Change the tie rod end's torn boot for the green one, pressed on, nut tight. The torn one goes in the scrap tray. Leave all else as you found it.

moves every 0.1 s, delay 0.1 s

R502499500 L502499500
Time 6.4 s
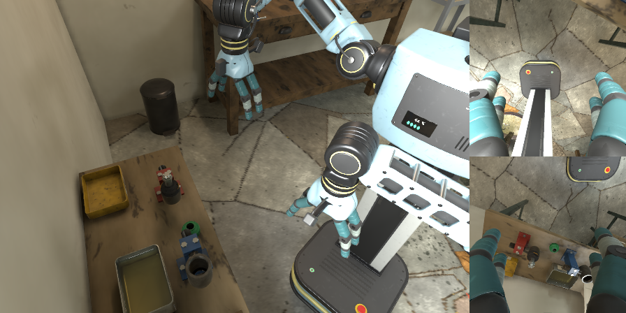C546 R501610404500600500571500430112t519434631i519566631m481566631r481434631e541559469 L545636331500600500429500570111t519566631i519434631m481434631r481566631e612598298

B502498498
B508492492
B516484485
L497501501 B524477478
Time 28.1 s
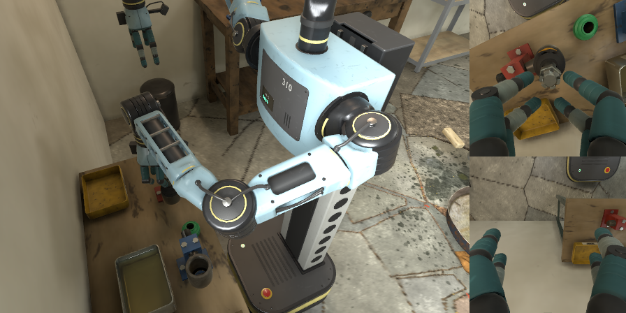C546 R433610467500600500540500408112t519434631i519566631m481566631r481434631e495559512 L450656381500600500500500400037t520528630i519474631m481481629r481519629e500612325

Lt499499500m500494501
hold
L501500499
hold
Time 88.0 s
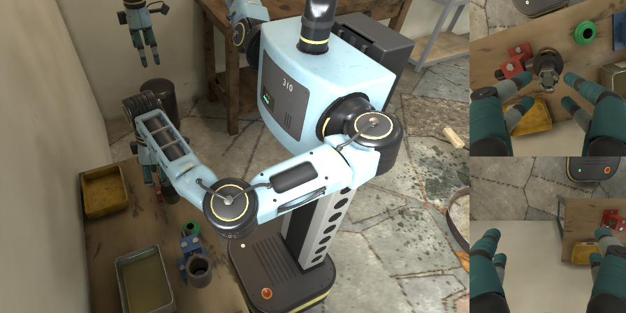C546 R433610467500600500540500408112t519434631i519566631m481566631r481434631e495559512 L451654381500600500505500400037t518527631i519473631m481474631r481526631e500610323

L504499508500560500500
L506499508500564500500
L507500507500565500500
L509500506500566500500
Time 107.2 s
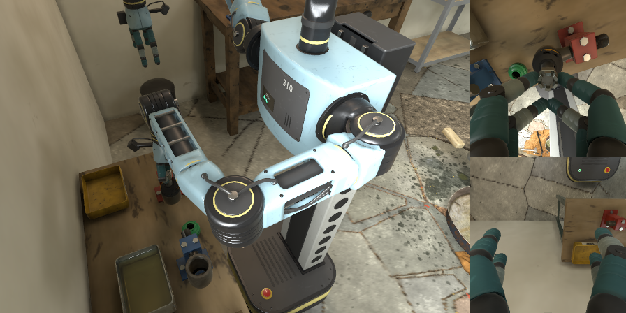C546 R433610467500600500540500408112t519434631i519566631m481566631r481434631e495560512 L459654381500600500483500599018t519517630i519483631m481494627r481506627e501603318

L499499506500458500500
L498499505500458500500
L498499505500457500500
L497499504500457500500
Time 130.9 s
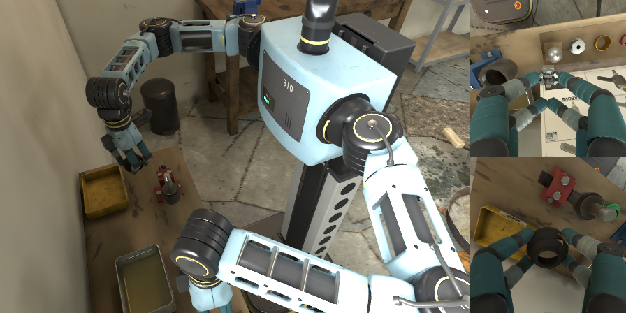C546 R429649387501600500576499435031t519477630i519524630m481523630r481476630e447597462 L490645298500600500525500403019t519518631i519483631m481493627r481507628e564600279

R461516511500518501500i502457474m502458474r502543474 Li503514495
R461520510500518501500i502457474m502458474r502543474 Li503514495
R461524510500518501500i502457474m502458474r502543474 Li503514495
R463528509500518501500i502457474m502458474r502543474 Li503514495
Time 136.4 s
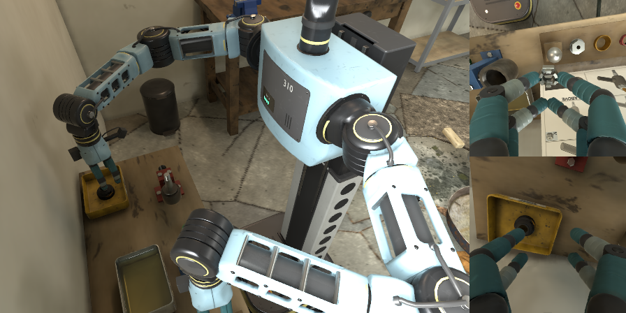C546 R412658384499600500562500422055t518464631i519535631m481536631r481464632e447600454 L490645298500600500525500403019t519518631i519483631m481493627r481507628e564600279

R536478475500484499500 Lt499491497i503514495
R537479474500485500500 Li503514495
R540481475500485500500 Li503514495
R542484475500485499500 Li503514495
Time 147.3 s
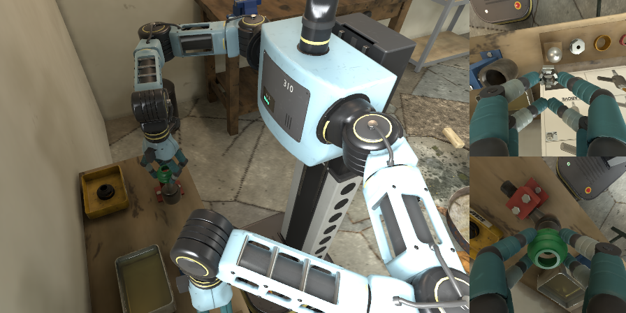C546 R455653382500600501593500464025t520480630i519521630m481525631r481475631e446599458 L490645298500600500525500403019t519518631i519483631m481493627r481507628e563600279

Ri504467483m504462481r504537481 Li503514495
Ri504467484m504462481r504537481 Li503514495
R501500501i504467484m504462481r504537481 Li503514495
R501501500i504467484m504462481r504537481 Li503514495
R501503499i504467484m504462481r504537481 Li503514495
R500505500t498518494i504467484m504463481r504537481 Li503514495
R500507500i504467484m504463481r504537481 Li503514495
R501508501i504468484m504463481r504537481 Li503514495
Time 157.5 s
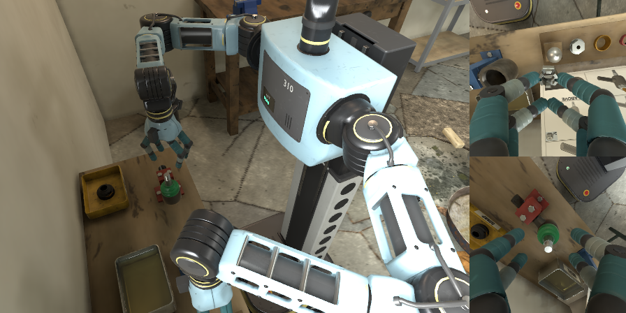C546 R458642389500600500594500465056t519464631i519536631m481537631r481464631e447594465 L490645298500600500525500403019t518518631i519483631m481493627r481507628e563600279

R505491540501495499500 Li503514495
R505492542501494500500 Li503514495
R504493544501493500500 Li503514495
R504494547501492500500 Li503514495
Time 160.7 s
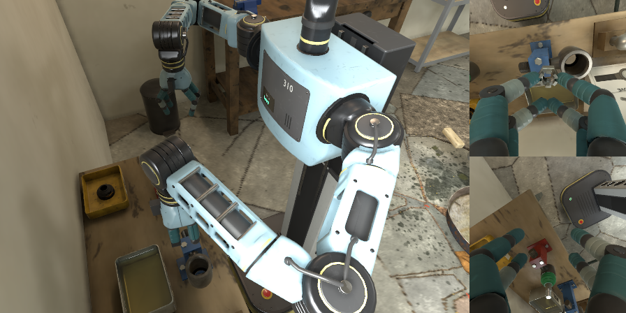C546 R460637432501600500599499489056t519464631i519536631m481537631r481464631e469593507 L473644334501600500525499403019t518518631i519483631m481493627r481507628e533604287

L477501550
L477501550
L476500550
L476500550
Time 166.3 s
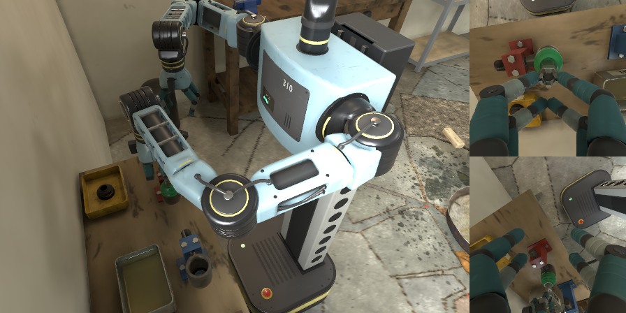C546 R460637432501600500599499489056t519464631i519536631m481537631r481464631e470593507 L450652380500600500525500403019t519518631i519483631m481493627r481507628e500606322

L502502500
L502502500
hold
hold
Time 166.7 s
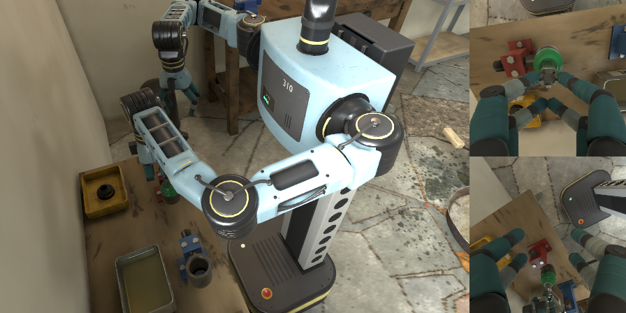C546 R460637432501600500599499489056t519464631i519536631m481537631r481464631e470593507 L450652380500600500525500403018t519518631i519483631m481493627r481507628e500607322

L501501501500504500500
L501500501500509500500
L501500502500515500500
L501501503500521500500
L501501504500528500500
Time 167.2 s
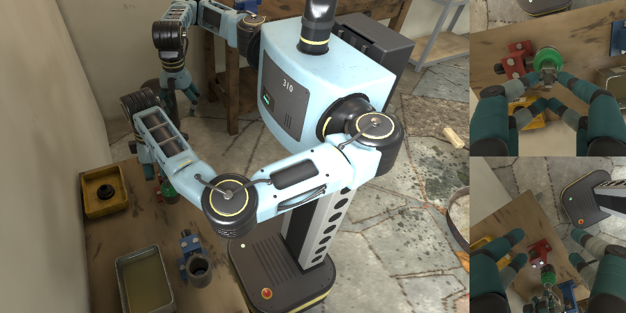C546 R460637432501600500599499489056t519464631i519536631m481537631r481464631e470593507 L450652380500600500517500401018t519518631i519483631m481493627r481507628e500606322

L502501505500533500500
L502501506500537501500
L503501506500538501500
L504501506501539500500
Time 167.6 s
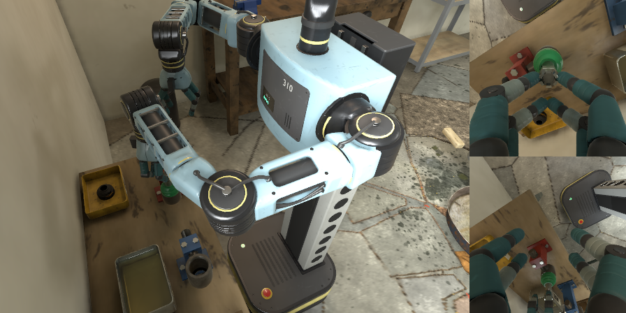C546 R460637432501600500599499489056t519464631i519536631m481537631r481464631e470593507 L450652382500600500478500402018t519518631i519483631m481493627r481507628e499605324

L504501505500539500500
L505501505500539500500
L505501505500539500500
L506501504501539500500
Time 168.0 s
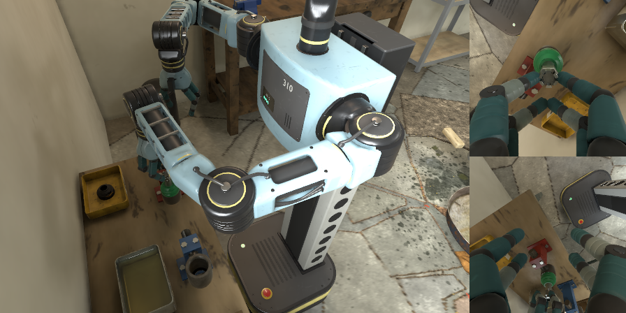C546 R460637432501600500599499489056t519464631i519536631m481537631r481464631e470593507 L451653384500600500439500421018t519518631i519483631m481493627r481507628e498604324

L506501504501539500500
L507501503501539500500
L507501503500539500500
L507501502500540500500
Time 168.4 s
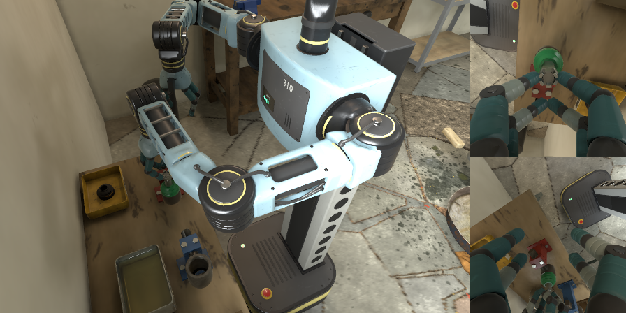C546 R460637432501600500599499489056t519464631i519536631m481537631r481464631e470593507 L453653385500600500414500449018t519518631i519483631m481493627r481507628e498603324

L508501502500540500500
L508501501501539500500t499490496i500515494m500503498r500497498
L508501500501539500500
L508501500501539500500m500504498
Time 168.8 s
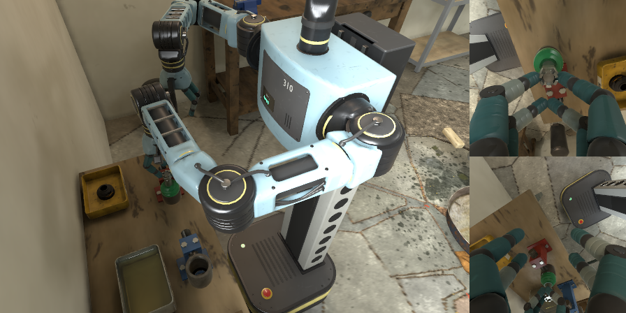C546 R460637432501600500599499489056t519464631i519536631m481537631r481464631e470593507 L455653385501600500400500496018t519518630i519483631m481493627r481506627e499602323

L508501499500539500500t500487496i500519492m500507497r500493497
L508501499500539500500t500484495i500523490m500511495r500489495
L508501498500540500500t500484494i500524489m500511494r500488494
L508501497501540500500i500523489r500490494
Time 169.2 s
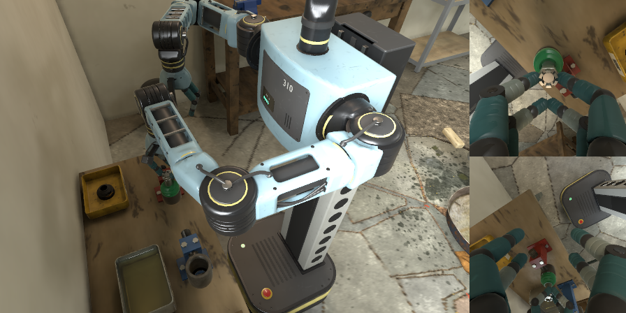C546 R460637432501600500599499489056t519464631i519536631m481537631r481464631e470593507 L457653385500600499406500534018t519518630i519483631m481494627r481506627e499602322

L507502497501540500500t500486495i500521491m500508496r500492496
L507502496501539500500t500487496i500520492m500507497r500493497
L506502496500539500500i500519492m500506497r500494497
L505501495500539500500t500488496
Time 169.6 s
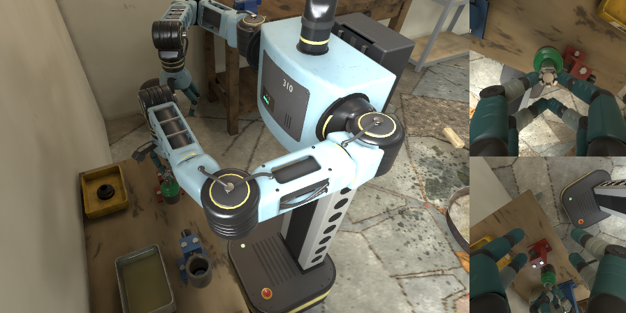C546 R460637432501600500599499489056t519464631i519536631m481537631r481464631e470593507 L458653384500600500433500574018t519518630i519483631m481494627r481506627e500601319

L505501494500539499500i500518493m500505498r500495498
L504501494500540499500t499490496i500517493m500504498r500496498
L504501493500540499500t499490497i500516494
L503502493501540500500m500503499r500497498
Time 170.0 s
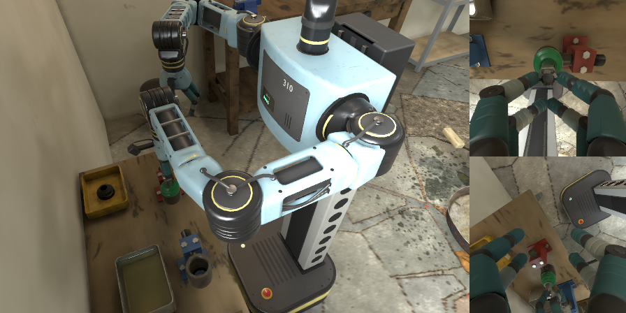C546 R460637432501600500599499489056t519464631i519536631m481537631r481464631e470593507 L459653382500600500466500594018t519517630i519483631m481494627r481506627e501600318

L502502493501539500500r500496498
L502501494500539500500
L501501494500539500500
L501501494500539499500
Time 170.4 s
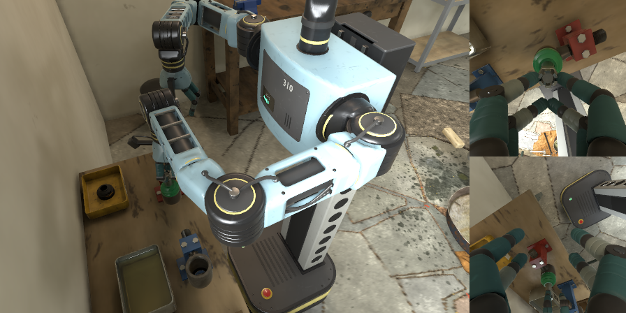C546 R460637432501600500599499489056t519464631i519536631m481537631r481464631e470593507 L459653380500600500514500599018t518517631i519483631m481493627r481506627e502600316

L500501494500540499500
L499501494500540499500t500491497i500516494r500497499
L498501494500540500500t500492497i500515494m500502499r500498499
L498501495500539500500
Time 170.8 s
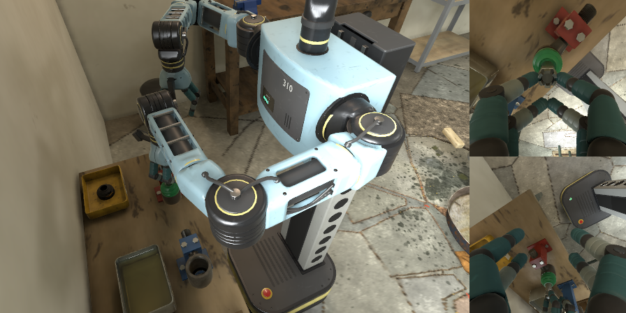C546 R460637432501600500599499489056t519464631i519536631m481537631r481464631e470593507 L459653378500600500550500586018t518517630i519482631m481493627r481506627e502599315

L497501495500539500500i500515495
L497501496500539500500i500516494m500503498r500497498
L496501496500540500500t500490497i500518493m500505498r500495498
L496501497500540500500i500519493
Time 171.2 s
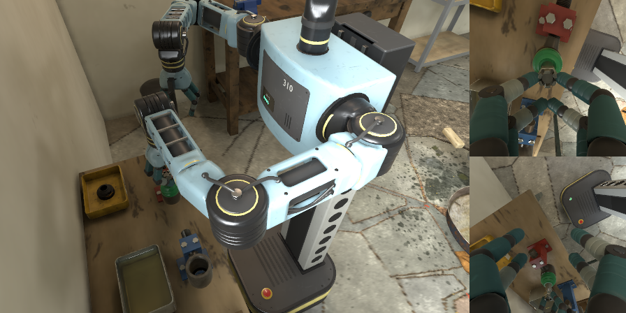C546 R460637432501600500599499489056t519464631i519536631m481537631r481464631e470593507 L457653377500600500582500557018t518517630i519482631m481493627r481507627e502599315

L496501498500540500500t500489496i500520492m500506497r500494497
L495501499500539500500
L495501499500539500500t500490497i500518493m500505498r500495498
L496501500500535500500m500504498
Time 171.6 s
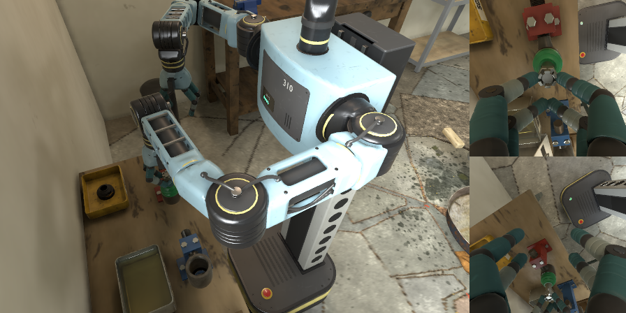C546 R460637432501600500599499489056t519464631i519536631m481537631r481464631e470593507 L456653376500600500599500516018t519517630i519482631m481494627r481506627e502598315

L497501500500531500500
L497501500500524500500r500496498
L498501500500518500500t500491497i500517494m500503498
L500501500500512500500i500516494m500503499r500497498
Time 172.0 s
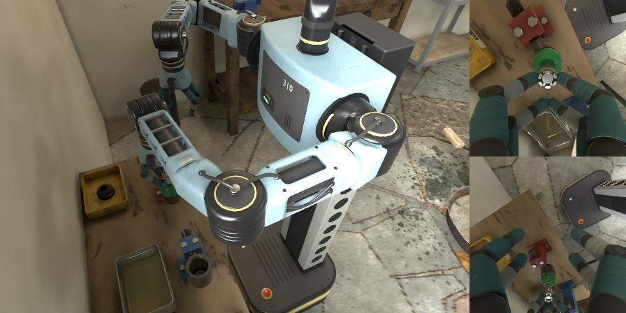C546 R460637432501600500599499489056t519464631i519536631m481537631r481464631e470593507 L454653376500600500598500481018t519517631i519482631m481494627r481506627e501598316

Lr500497499
L501501500m500503499
hold
hold
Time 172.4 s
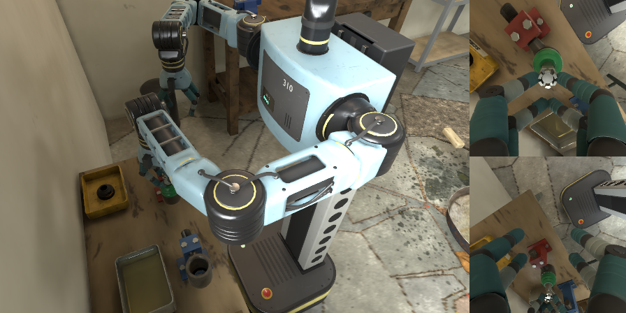C546 R460637432501600500599499489056t519464631i519536631m481537631r481464631e470593507 L453653377500600500596500471018t519517631i519483631m481494627r481507627e501598316

hold
Lt500496498i500508497m500501499r500499499
Lt500499500i500499500m500501500r500500499
Lt500502500i500498500m500498500r500502500
Lt500504500i500496500m500496500r500504500
Lt500509500i500491500m500487502r500513502
Lt500509500i500491500m500485503r500515503
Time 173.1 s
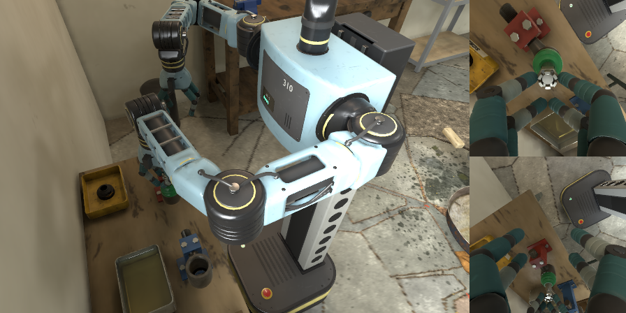C546 R460637432501600500599499489056t519464631i519536631m481537631r481464631e470593507 L453653377500600500596500471025t519521631i519479631m481491627r481510627e501598316

Lt500504501i500495501m500486503r500514503
Lt500501500i500499500m500491502
Lm500494501r500505501
hold
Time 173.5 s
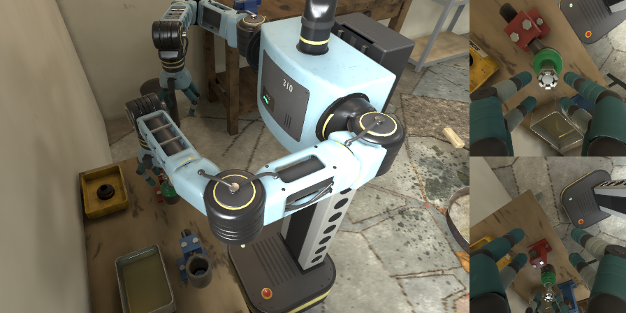C546 R460637432501600500599499489056t519464631i519536631m481537631r481464631e470593507 L453653377500600500596500471037t519527631i519473631m481476631r481524631e501598316

hold
Lr500501500
L502500499500496500500
L503500499500489500500
L505500499500479500500
L507500499500469500500
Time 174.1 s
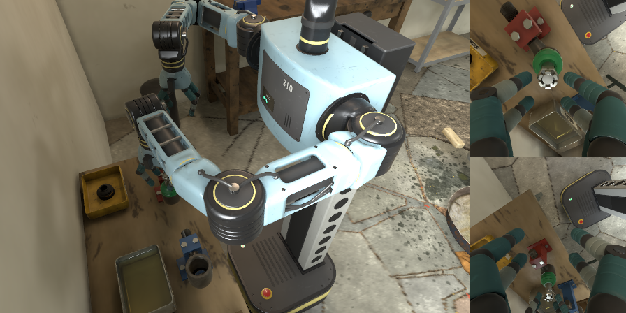C546 R460637432501600500599499489056t519464631i519536631m481537631r481464631e470593507 L454653377500600500597500475037t519527631i519473631m481474631r481526631e501598316

L508500500500458500500
L510500501500448500500
L510500502500440500500
L510500503500436500500
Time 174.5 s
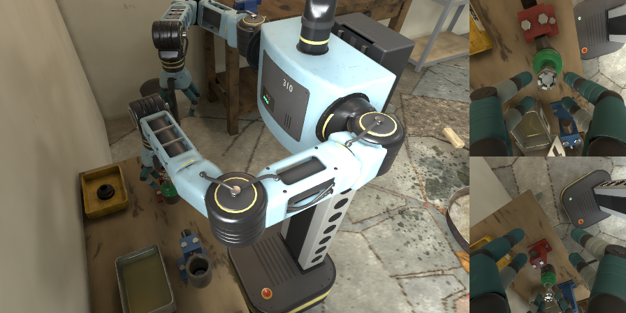C546 R460637432501600500599499489056t519464631i519536631m481537631r481464631e470593507 L456653377500600500599500517037t519527631i519473631m481474631r481526631e502598315

L510500505499434500500
L509500507499434500500
L507500509500433500500
L505500509500433500500e498506505
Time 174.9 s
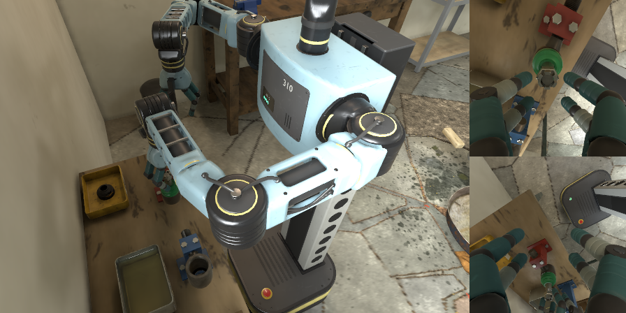C546 R460637432501600500599499489056t519464631i519536631m481537631r481464631e470593507 L458654378500600500563500578037t519527631i519473631m481474631r481526631e502599315

L504500509500433500500e497507507
L502500509500433500500e496507509
L500500510500433500500
L498500510500433501500
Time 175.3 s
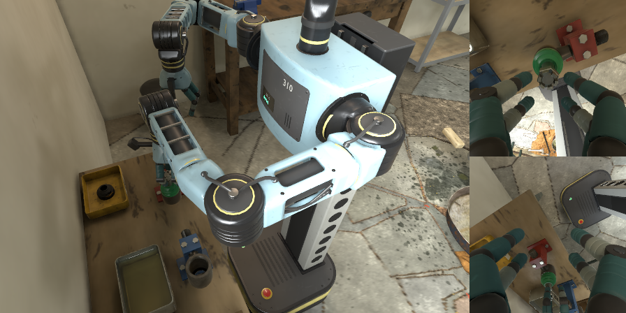C546 R460637432501600500599499489056t519464631i519536631m481537631r481464631e470593507 L459654381501600500492500600037t519527631i519473631m481474631r481526631e501601317

L496500508499433501500
L495501507499433500500
L493501506500433500500
L492501505500433500500
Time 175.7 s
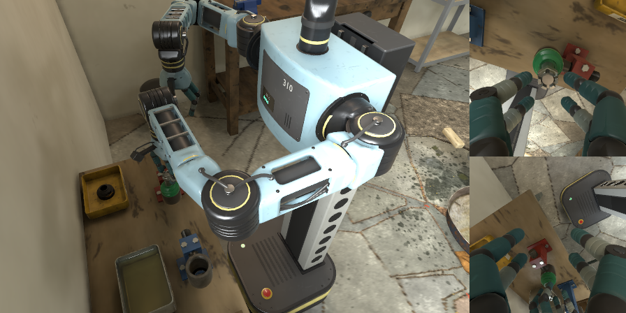C546 R460637432501600500599499489056t519464631i519536631m481537631r481464631e470593507 L458654384500600500426501568037t519527631i519473631m481474631r481526631e500602320

L491500503500434501500
L491500501500434501500
L491499499500433501500
L492499497500433500500
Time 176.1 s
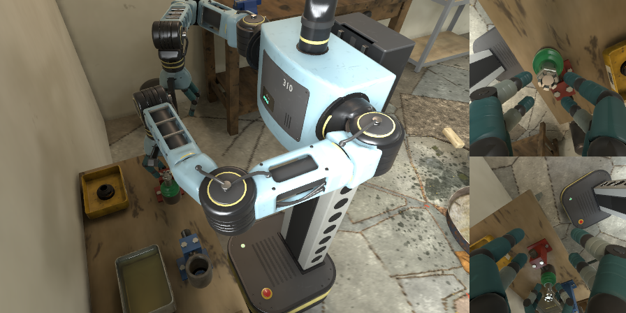C546 R460637432501600500599499489056t519464631i519536631m481537631r481464631e469593507 L454654385500600500401500490037t519527631i519473631m481474631r481526631e499603323

L493500495500433500500
L493500493500433500500
L494500491500433500500
L496500490500434500500e503508497
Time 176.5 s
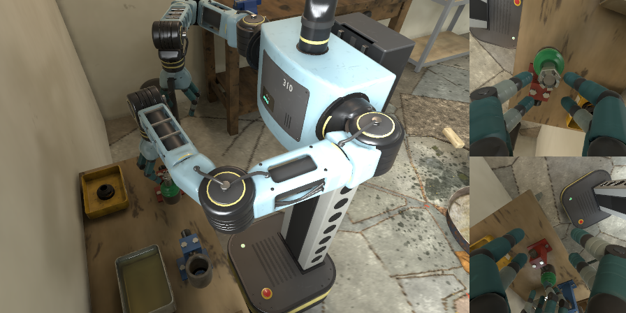C546 R460637432501600500599499489056t519464631i519536631m481537631r481464631e469593507 L452654384501600500428500431037t519527631i519473631m481474631r481526631e499604324

L498500489500437500500e503509497
L500501490500444500500
L501501492499453500500
L502501494499464500500
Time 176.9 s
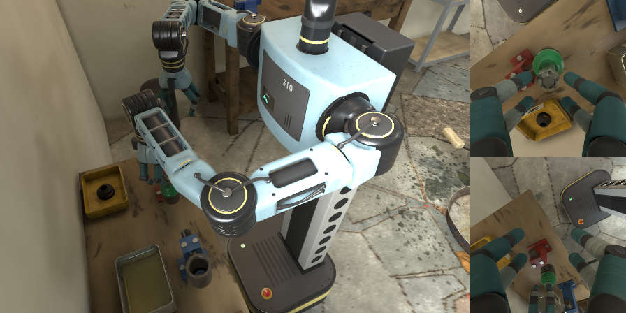C546 R460637432501600500599499489056t519464631i519536631m481537631r481464631e470593507 L450655381501600500490500400037t519527631i519473631m481474631r481526631e500607323

L502500496500475500500
hold
L501499498500494501500
hold
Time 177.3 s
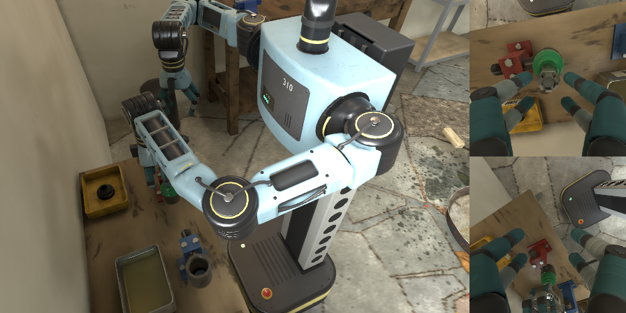C546 R460637432501600500599499489056t519464631i519536631m481537631r481464631e470593507 L451655380501600500524500403037t519527631i519473631m481474631r481526631e500608322

hold
hold
Lt500495500i500505500m500505500r500495500
Lt500497500i500504500m500504500r500496500
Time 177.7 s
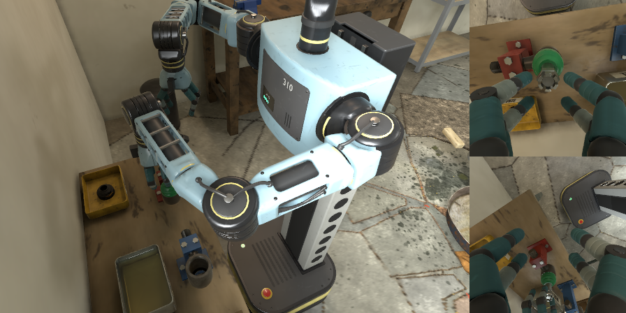C546 R460637432501600500599499489056t519464631i519536631m481537631r481464631e470593507 L450655380500600500525500403035t519526631i519474631m481474631r481525631e500608322

Lt500488497i500519494m500520494r500480494
Lt500496500i500504500m500504500r500496500
Lt500497501i500503501m500503501r500497501
Lt500496499i500508498m500505499r500495499
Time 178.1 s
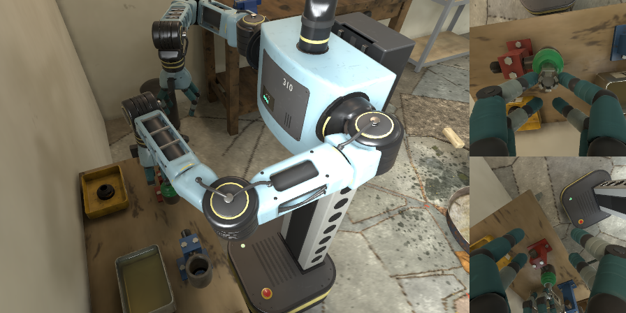C546 R460637432501600500599499489056t519464631i519536631m481537631r481464631e470593507 L450655380500600500525500403022t519519630i519481630m481485629r481515629e500608322

Lt500483493i500526488m500524488r500476488
Lt500474486i500539474m500537475r500463475
Lm500530479r500470479
Lt500475488i500538476m500525483r500475483
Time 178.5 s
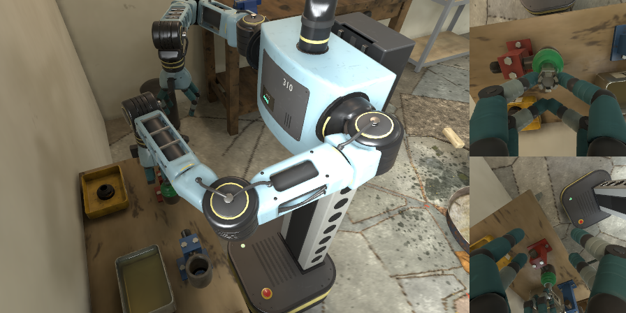C546 R460637432501600500599499489056t519464631i519536631m481537631r481464631e470593507 L450655380500600500525500403017t519517629i519483630m481495626r481505626e500608322

Lt500476488i500537477m500524484r500476484
Lt500477489i500536478m500524485r500477485
Li500535479m500523485
Lt500478490i500535480m500522486r500478486
Li500534481m500521487r500479487
L501499500500502500500t500480491i500533482m500520488r500480488
L501499500500507500500i500532482m500519488
L501499501500513500500t500481492i500531483m500519489r500481489
L501499503500520500500i500530484m500518489r500482489
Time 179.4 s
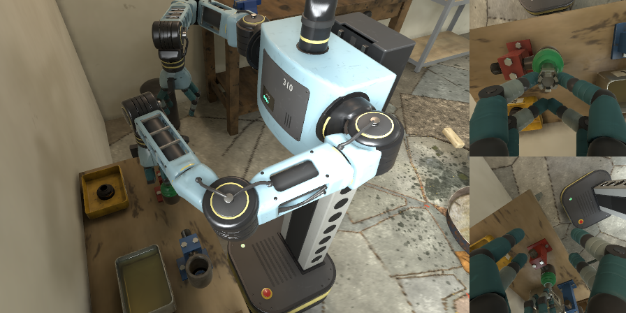C546 R460637432501600500599499489056t519464631i519536631m481537631r481464631e470593507 L450655380500600500519500402017t519517629i519483630m481495626r481505626e500608322

L501499504500527500500
L502498505500534500500t500482493i500529485m500517490r500483490
L502498506500538500500
L503499506500541500500i500528486m500516491r500484491
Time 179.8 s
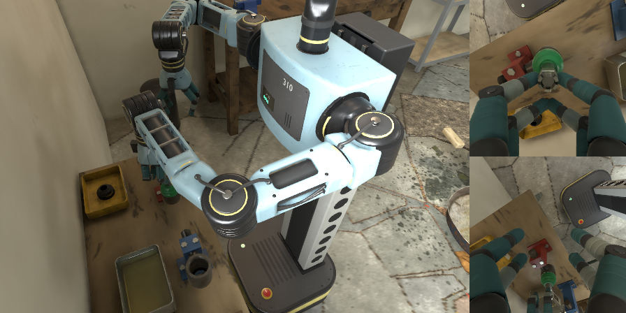C546 R460637432501600500599499489056t519464631i519536631m481537631r481464631e470593507 L450655382500600500485500401017t519517630i519483630m481495627r481505627e499607323

L503499506500542500500t500483493m500515491
L504498506500543500500i500527487m500515492r500485492
L505498506500543500500
L505499505500542500500t500484494i500526487m500514492r500486492
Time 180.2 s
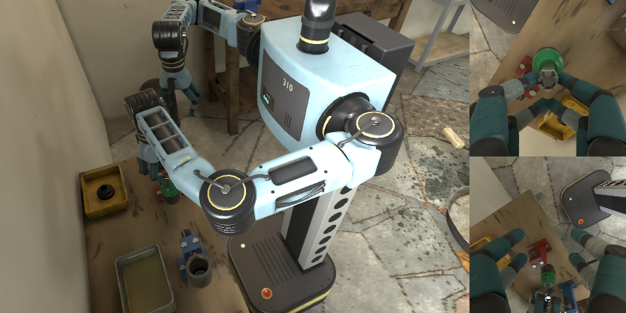C546 R460637432501600500599499489056t519464631i519536631m481537631r481464631e470593507 L451655384500600500441500419018t519517630i519483630m481495627r481505627e499605324

L506499505500542500500t500485494
L507498505500542500500i500525488m500513493r500487493
L507498504500543500500
L508498503500543500500
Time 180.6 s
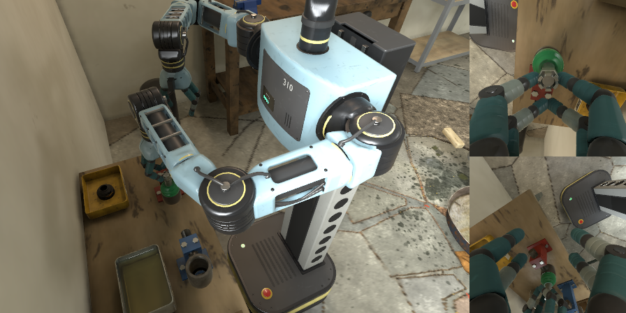C546 R460637432501600500599499489056t519464631i519536631m481537631r481464631e470593507 L453655385500600500414500450018t519517630i519483630m481495627r481506627e499604324

L508498503500543500500
L509498502500542500500
L509499501500542500500
L509499500500542500500
